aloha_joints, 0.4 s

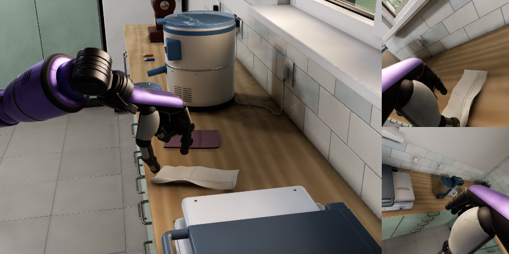R joints 86 4 -66 105 50 -115 83, 657 94 1326, 0 0 -100, 100 0 0, 168, tips 26 -19 216, 37 182 218, 7 183 219, -22 184 213, -49 181 180. L joints -26 23 36 131 -5 -94 59, 351 848 946, 3 14 -99, -19 -97 -14, 49, tips 26 -30 217, 27 -134 219, 11 -76 130, -17 -71 115, -37 -68 104. Torso joints 634. Camera 1119 -78 1556, -55 73 -40, 81 59 -3
[-0.449, 0.407, 0.625, 2.283, -0.081, -1.637, 1.029, 0.29, 0.026, -0.030, 0.217, 0.027, -0.134, 0.219, 0.011, -0.076, 0.130, -0.017, -0.071, 0.115, -0.037, -0.068, 0.104, 1.496, 0.068, -1.158, 1.829, 0.870, -2.001, 1.440, 1.00, 0.026, -0.019, 0.216, 0.037, 0.182, 0.218, 0.007, 0.183, 0.219, -0.022, 0.184, 0.213, -0.049, 0.181, 0.180, 0.634]

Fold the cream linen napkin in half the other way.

[-0.433, 0.406, 0.637, 2.252, -0.026, -1.648, 1.006, 0.29, 0.026, -0.030, 0.217, 0.026, -0.133, 0.219, 0.011, -0.076, 0.130, -0.017, -0.071, 0.116, -0.037, -0.068, 0.105, 1.497, 0.068, -1.158, 1.829, 0.870, -2.002, 1.441, 1.00, 0.026, -0.018, 0.216, 0.037, 0.182, 0.218, 0.007, 0.183, 0.219, -0.022, 0.184, 0.213, -0.049, 0.181, 0.180, 0.634]
